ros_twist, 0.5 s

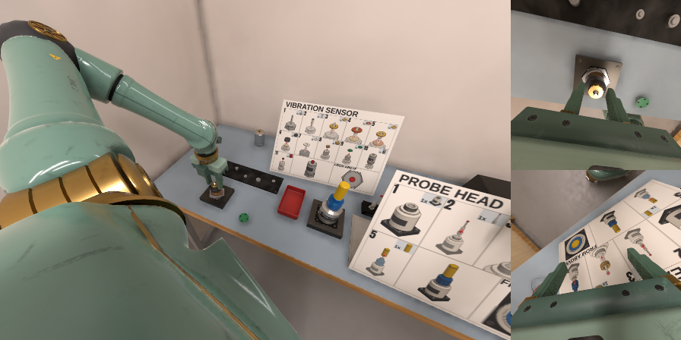R 547 -226 250, 0 0 -100, -5 100 0, 110. L 271 458 76, 0 0 -100, 36 -93 0, 39. Base. Head 48 45. Camera 111 61 545, 47 53 -71, 74 -67 0

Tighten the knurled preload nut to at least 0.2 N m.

right_twist: {linear: {x: 0.000, y: 0.000, z: 0.000}, angular: {x: 0.00, y: 0.00, z: 0.00}}
right_gripper: {position: 0.110}
left_twist: {linear: {x: 0.000, y: 0.001, z: 0.000}, angular: {x: 0.00, y: 0.00, z: 1.85}}
left_gripper: {position: 0.039}
cmd_vel: {linear: {x: 0.000, y: 0.000}, angular: {z: 0.000}}
head: {pan: 0.00, tilt: 0.00}
